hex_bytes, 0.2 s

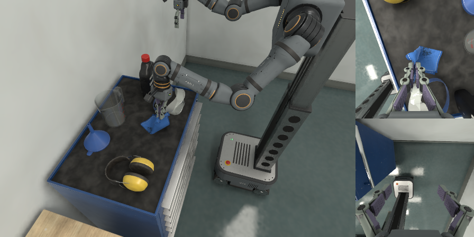R 10 648 1279, 0 100 0, 29 0 96, 106. L -77 726 621, -8 97 -21, -85 4 52, 3. Camera 1789, 0 77 64, 100 0 0

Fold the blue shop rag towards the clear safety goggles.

8007FF80080080080000181880480A86C7198B5FFF
